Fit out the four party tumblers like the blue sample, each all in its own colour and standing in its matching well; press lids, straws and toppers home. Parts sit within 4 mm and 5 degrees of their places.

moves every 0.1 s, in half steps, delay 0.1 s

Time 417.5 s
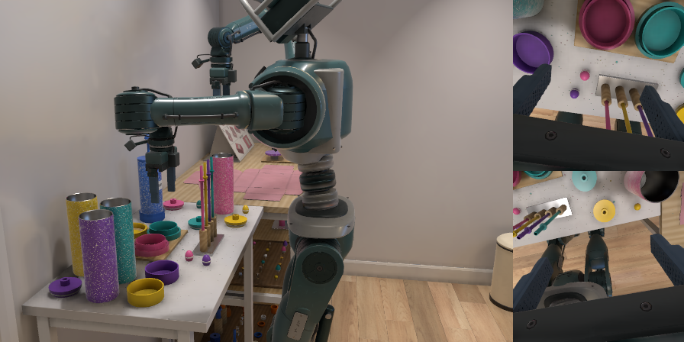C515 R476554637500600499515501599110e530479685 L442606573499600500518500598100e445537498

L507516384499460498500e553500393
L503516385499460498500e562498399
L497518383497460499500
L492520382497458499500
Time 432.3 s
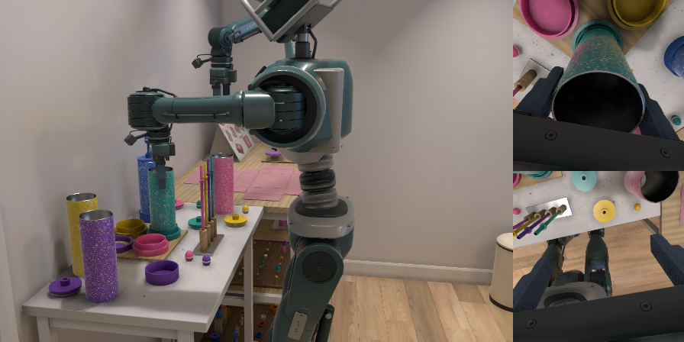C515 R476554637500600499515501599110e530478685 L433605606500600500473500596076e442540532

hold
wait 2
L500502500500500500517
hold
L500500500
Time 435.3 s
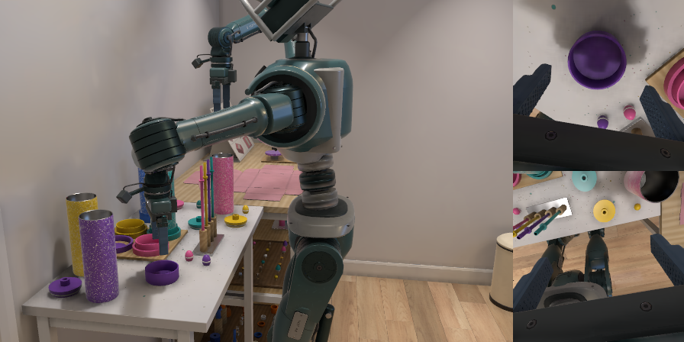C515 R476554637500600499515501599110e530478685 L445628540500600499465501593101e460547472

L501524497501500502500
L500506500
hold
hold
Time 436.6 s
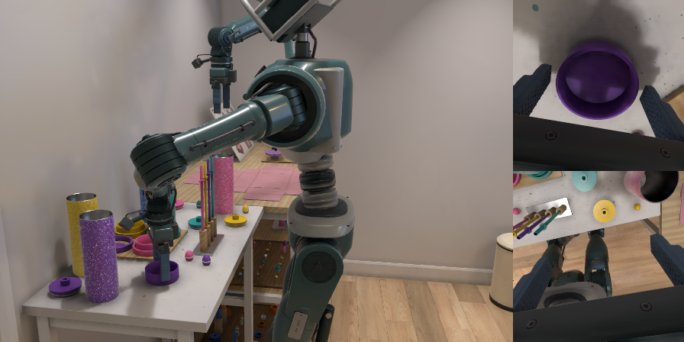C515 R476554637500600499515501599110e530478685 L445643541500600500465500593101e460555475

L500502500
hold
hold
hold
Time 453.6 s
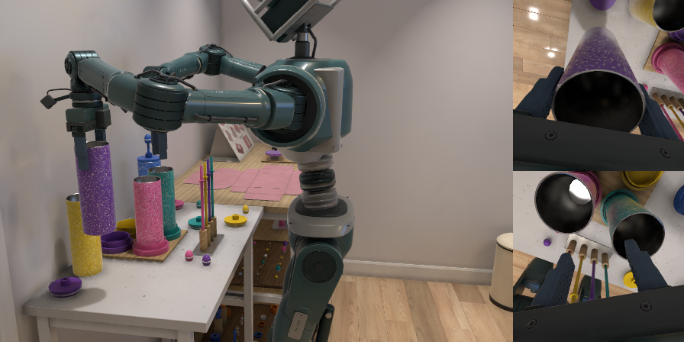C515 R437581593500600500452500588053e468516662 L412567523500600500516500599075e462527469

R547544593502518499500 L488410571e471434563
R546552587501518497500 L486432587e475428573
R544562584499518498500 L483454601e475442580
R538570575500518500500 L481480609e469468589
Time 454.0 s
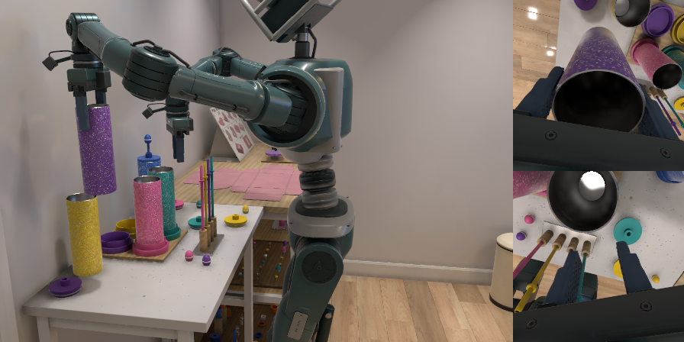C515 R447590613500600500464500593040e477519681 L410548538501600500516500599075e456514482

R536580567500518500500 L481504612e466488592
R531590556502518499500 L481526609
R524598546502518499500 L483546603
R517604534500518500500e508544512 L483564593
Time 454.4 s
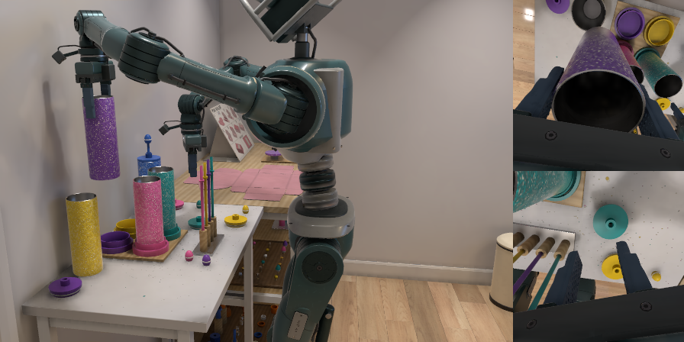C515 R454606627500600500477500597040e486528692 L406548560500600500516500599075e449510501

R511608524500518500500e498550504 L485582578
R505598516500514500500 L489598561
R504576507500508500500 L492610543
R501544502 L493612530
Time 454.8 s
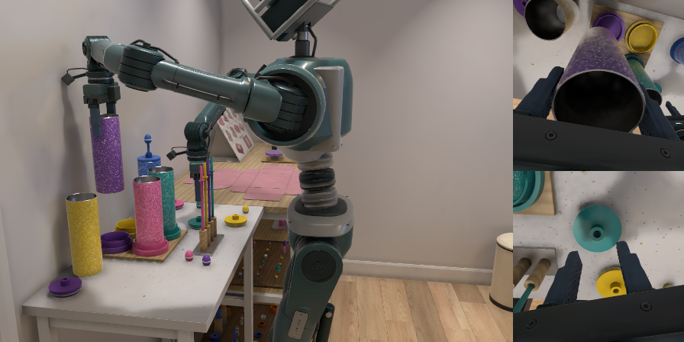C515 R457628633501600500488500599040e486538693 L403564577500600500516500599075e444517515

L496616519
R500504500 L498602511
L500582504
L501548502
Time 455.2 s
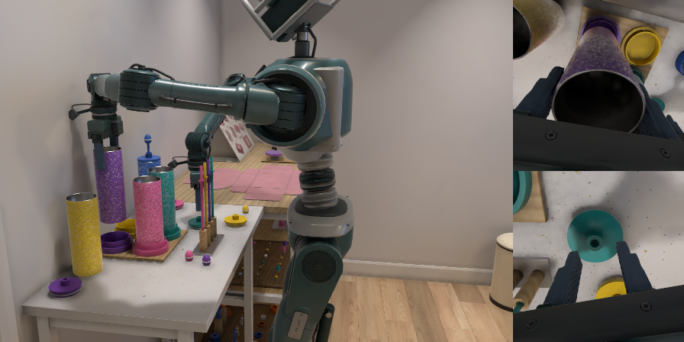C515 R457634633500600500490500599040e486541693 L402588582500600500516500599075e442528519

L500520500498500501500
L500502500
hold
hold
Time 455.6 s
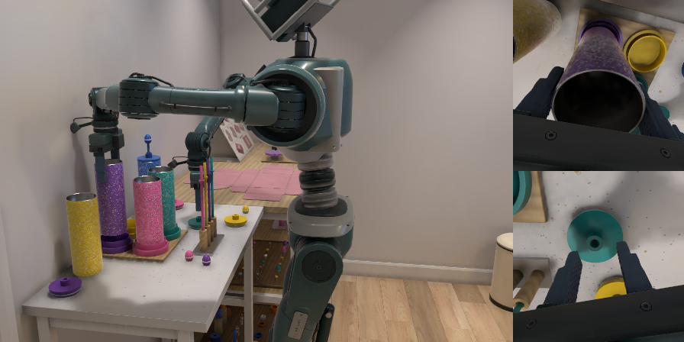C515 R457634633500600500490500599040e486541693 L402594583500600500516500599075e442531519

R500520496 L499506503
R497540492 L499516506
R498550494 L499530506
R498544497500500500469 L498536501
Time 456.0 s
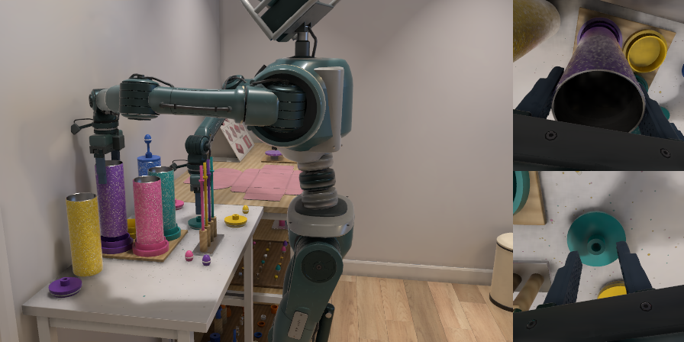C515 R457638632500600500490500599040e485544691 L402596583500600500516500599075e442532520

R500528500 L500536500
R500510500 L500530500
L500526500
L500518500
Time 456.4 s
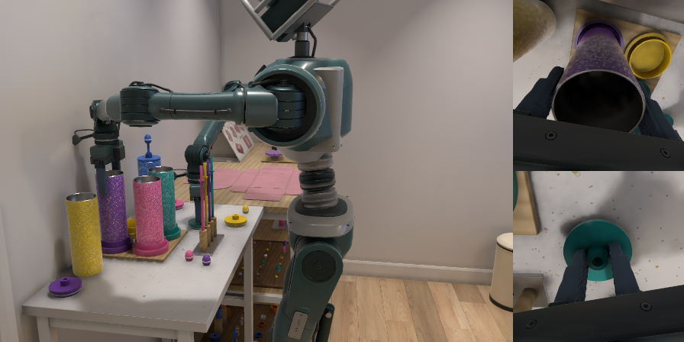C515 R456644632500600500490500599021e484547690 L402603583500600500516500599075e442536521

hold
L500502500
hold
hold
L500498500
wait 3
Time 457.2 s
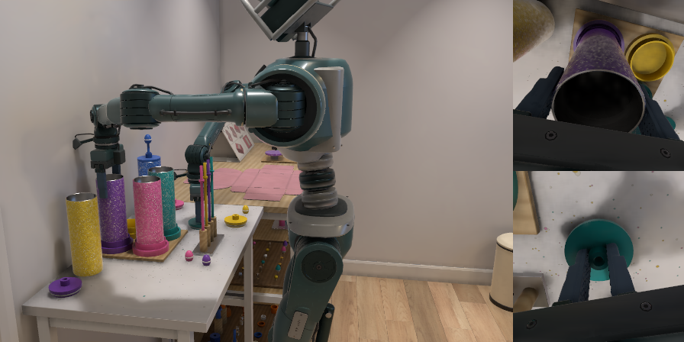C515 R456644632500600500490500599020e484547690 L402605583500600500516500599075e442537521

L500500500500500500517
hold
hold
hold
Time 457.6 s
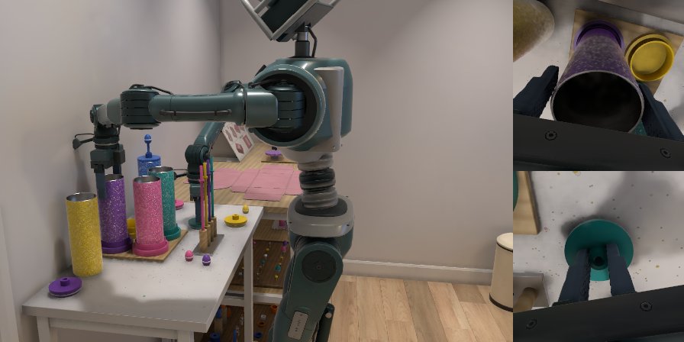C515 R456644632500600500490500599020e484547690 L402605583500600500516500599090e442537521

R500492500 L500494500
R500472500 L500480500
R499444498 L500456500
R499416498 L502428499
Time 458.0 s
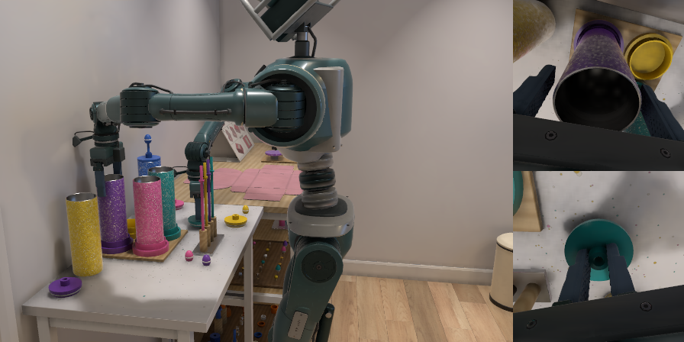C515 R456640632500600499490501599020e484546690 L402603583500600500516500599092e442536521

R498396497 L498410494501500502505
R497390492 L494416480
R494390490 L489436457501500502500
R490390488e506442501 L482456434500500504500
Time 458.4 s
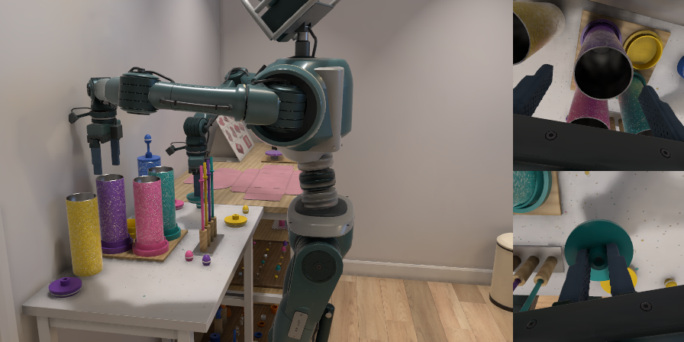C515 R456619631500600500490500599020e487536694 L401586581499600500516500599097e442529518

R488390484e502442496 L474476415500500504500
R483392477e496448490 L472494404500500504500
R476398473e490450480 L473510406500500504500
R465402463 L476524413500500504500
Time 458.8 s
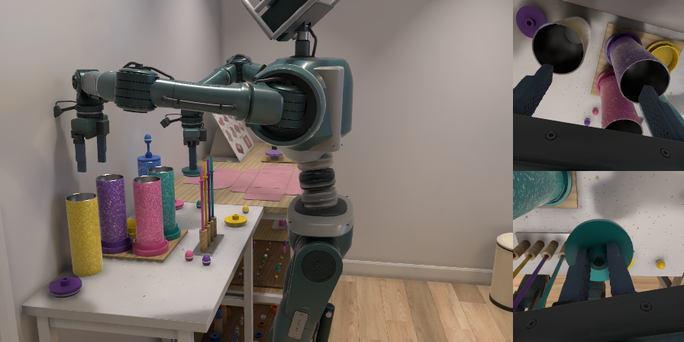C515 R453596627500600500490500599020e488525693 L396582563495600501516500599097e444525505

R454416451 L480536432500500504500
R440436436 L488538458
R433462429 L494534483
R433482429 L498520494
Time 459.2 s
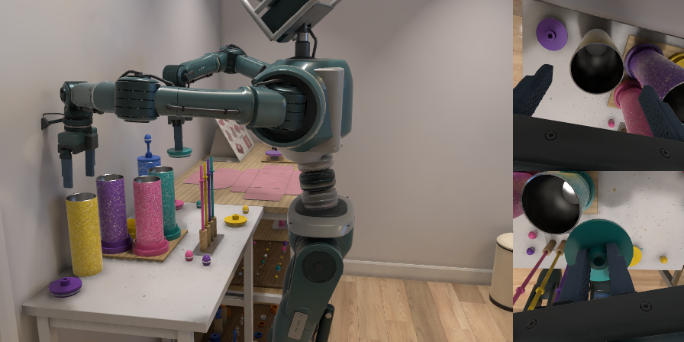C515 R442580616501600500490500600020e481517684 L393589551493600501516500599097e447529495

R446502442 L499506498
R465522460
R481530481
hold
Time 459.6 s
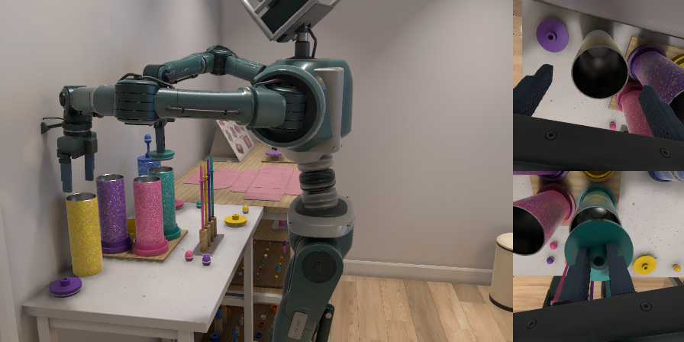C515 R433582605501600500490500600020e471517671 L393590550493600501516500599097e447530494

R498506501
hold
hold
R500512500e499498498 L502520503
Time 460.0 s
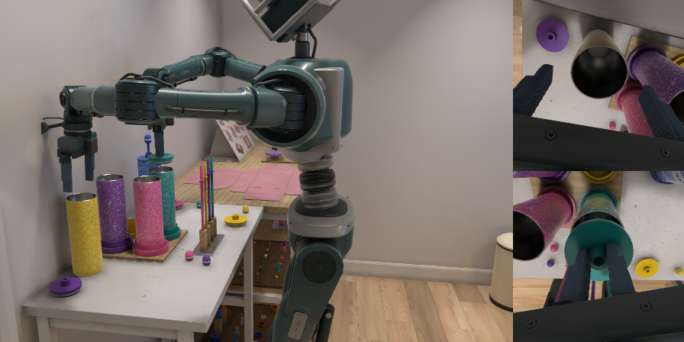C515 R433583605500600500490500600020e471518670 L393590551493600501516500599097e447530494

R499522498 L503542505
R499528498 L502566503
R499528498 L498574501
R500524500 L500568500
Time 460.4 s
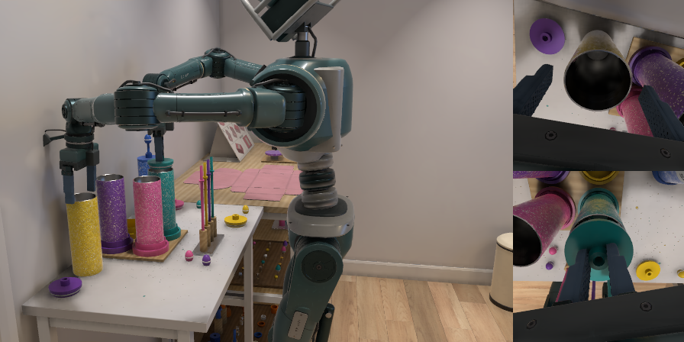C515 R433588605500600500490500600020e470519670 L393600551493600501516500599097e446533495

R500520500 L500550500500500500467
R500518500 L500526500
R500518500 L500510500
R500514500
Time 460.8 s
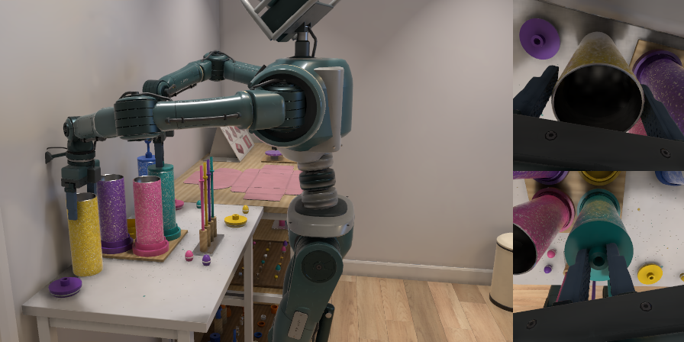C515 R432591605500600500490500600020e469521670 L393609551493600501516500599081e446539496

hold
R500512500500500500500
hold
hold
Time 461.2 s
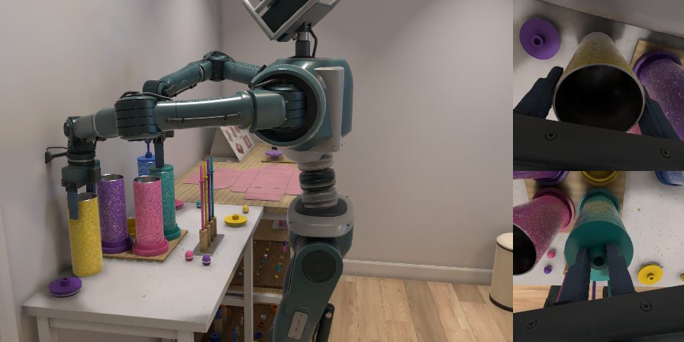C515 R432592605500600500490500599020e469522669 L393609551493600501516500599076e446539496

hold
R498500501
hold
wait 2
R500502500500500500514
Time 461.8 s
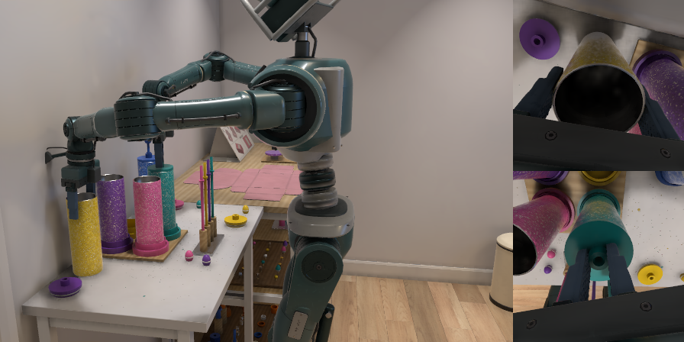C515 R432592605500600500490500599020e469522670 L393609551493600501516500599076e446539496

hold
hold
hold
hold
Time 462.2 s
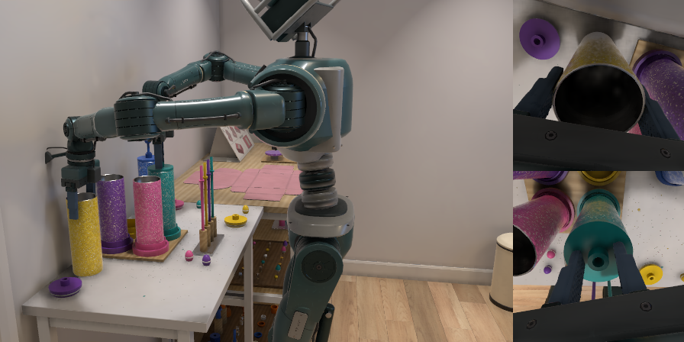C515 R432592605500600500490500599034e469522670 L393609551493600501516500599076e446539496

R500488500 L500486500500498500500
R503472501500500500506 L500464500
R505456511 L498428501500494500500
R507450526500504500500 L500400500500488500500
R509464551500506500500 L501386502501486502500
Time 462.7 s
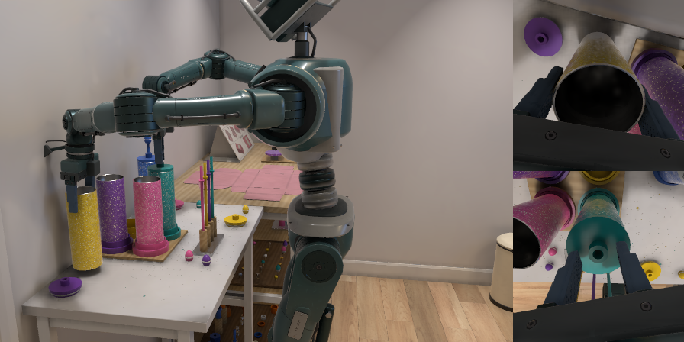C515 R433587605500600500490500600040e470520671 L393602551494600501514500599076e446536495

R512492575500506500500 L501382502501486502500
R514520593500508500500 L501384502500486500500
R516536599500508500500e550518568 L499384503500486500500
R513544598500508500500e551520562 L503388508500486500500
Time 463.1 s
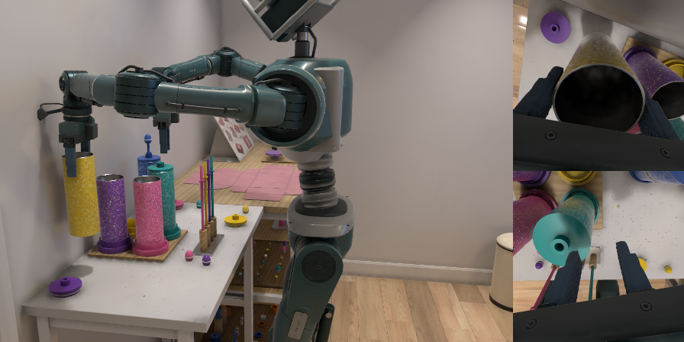C515 R435584619500600500495500600040e478519682 L393578551493600500504500600076e447525495

R507548597500508500500e553522557 L503388512501486502500
R501550599500508500500 L507392526500486500500
R497550599500508500500 L511398543500486500500
R489550599500510500500 L516412566498486501500
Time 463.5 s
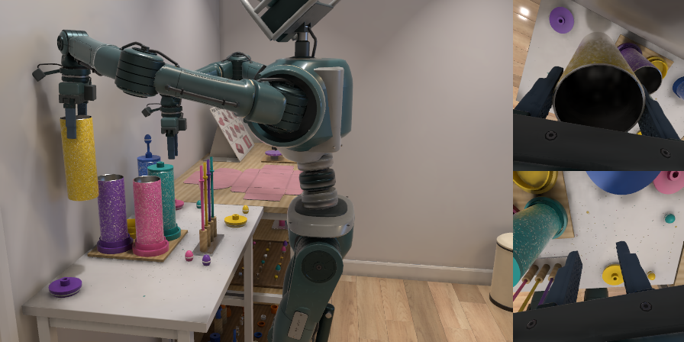C515 R436594640500600499500501600040e488524694 L394556554493600500493500600076e448515500

R484550598500510500500 L519432583499486503500
R477552598502508499500 L522456598501486502500
R474554593503508501500 L523476606500486500500e504476592
R474562585501508502500 L524488608500486500500
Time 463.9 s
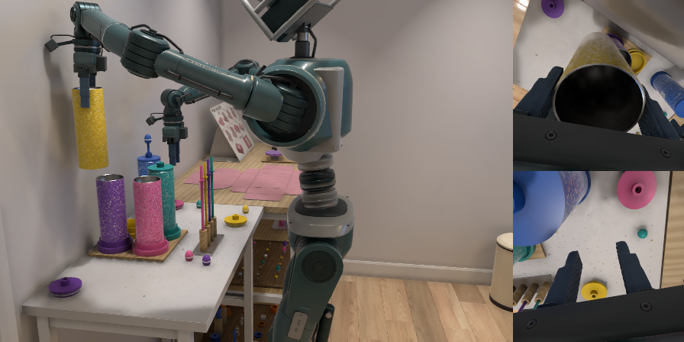C515 R433604660501600499507501600040e495530700 L397541570493600499483500599076e447507515

R476572577501508502500 L525492610500486500500
R480586562500508500500e489532493 L525508607500486500500
R484594546501508502500 L523526604500486500500
R491586527501506502500 L517554586501484502500
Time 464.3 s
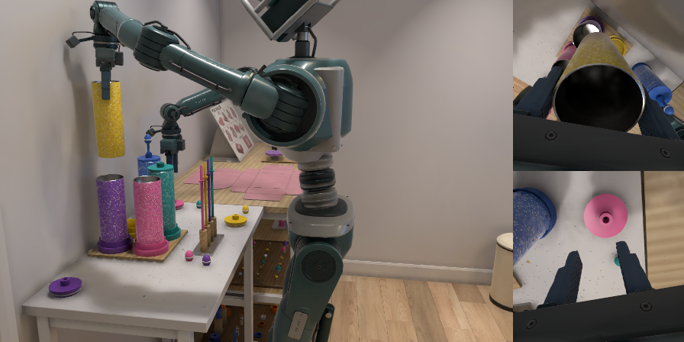C515 R428619676501600500513500599040e495537699 L402540593494600498473500596076e449506536

R496566512501504502500 L514576567501486502500
R498540501 L512596545500486500500
L507604526500486500500
R499502498 L503608512498484501500
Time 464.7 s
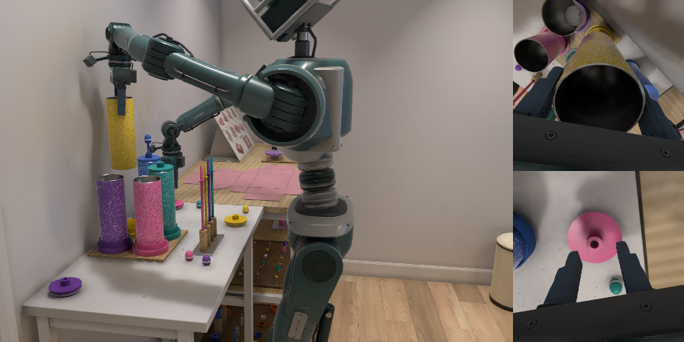C515 R427634680500600500516500599040e492543697 L405555608493600498463500593076e450513547

L500610504500486500500
L500610500499486498500
L499610498499486498500
L499592498500488500500
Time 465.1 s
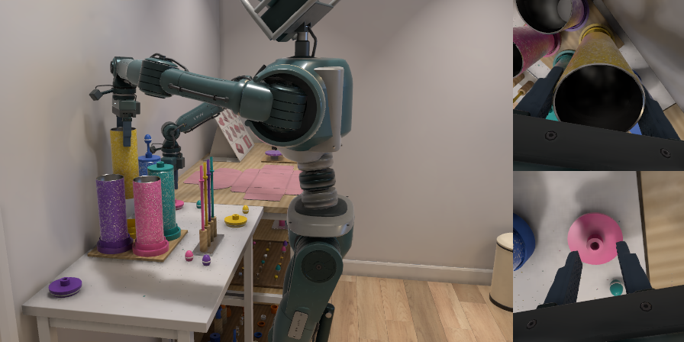C515 R426634680500600500516500599040e492543697 L406578609494600497454500589076e447524546

L500570500
L500536500
L502514499
hold
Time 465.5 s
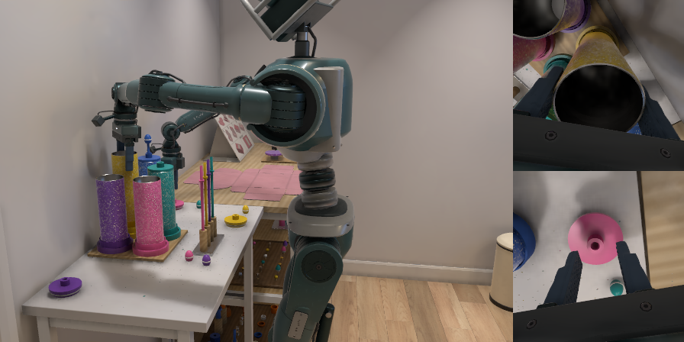C515 R426634680500600500516500599040e492543697 L406594609494600497449500586076e446532546

hold
R502520496 L502504503
R502540492 L503514505
R503552493 L503526505
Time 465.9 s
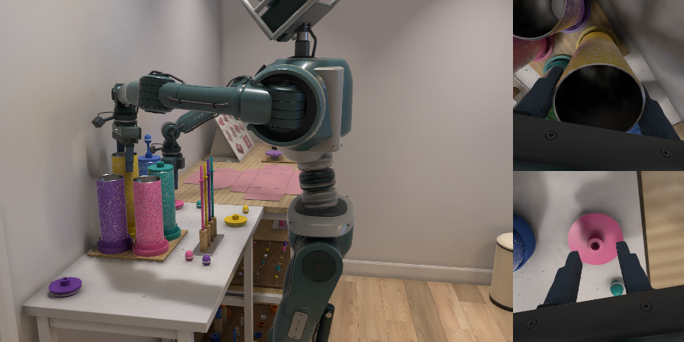C515 R426635680500600500516500599040e492544697 L406594609494600497449500586076e446532546

R501544497500500500470 L500534500
R500528500 L500536500
R500512500 L500532500
L500524500
